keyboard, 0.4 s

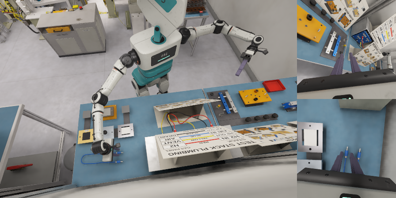R -231 1014 105, 17 98 1, 4 0 -100, 28. L 679 835 649, -40 61 -68, -52 -77 -37, 24. Base. Camera 1060, -1 89 46, 100 1 0

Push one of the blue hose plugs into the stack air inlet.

R> a1 f24
